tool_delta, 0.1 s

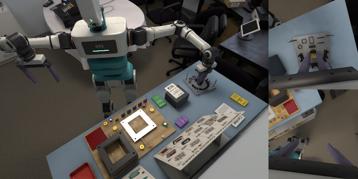R -553 624 599, 0 100 0, -100 0 1, 128. L 426 891 766, 0 100 0, 93 0 37, 26. Base. Camera 930, -6 78 62, 100 7 0

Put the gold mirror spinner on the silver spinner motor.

R500500500 L500500501501499499515 B500500500
